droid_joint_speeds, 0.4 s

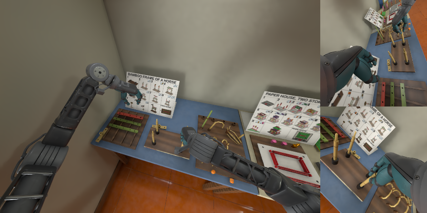R joints 51 42 -63 126 32 -90 64, 476 -98 163, -1 0 -100, 100 9 -1, 6, tips 15 35 124, 24 54 126, 6 58 126, -10 41 61. L joints 62 33 -36 78 80 -91 -38, 621 193 281, -1 0 -100, -35 94 0, 36, tips 15 -21 124, 24 -72 125, 6 -72 125, -10 -40 66. Torso joints 306. Base. Camera 237 7 717, 64 6 -76, 9 -100 0

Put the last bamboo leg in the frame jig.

[-0.04, 0.04, -0.01, 0.00, -0.03, 0.06, 0.00, 1.00, 0.000, 0.000, 0.000, 0.000, 0.000, 0.000, 0.000, 0.000, 0.000, 0.000, 0.000, 0.000, 0.00, 0.00, 0.00, 0.00, 0.00, 0.00, 0.00, 0.63, 0.000, 0.000, 0.000, 0.000, 0.000, 0.000, 0.000, 0.000, 0.000, 0.000, 0.000, 0.000, 0.000, 0.000, 0.000, 0.000]
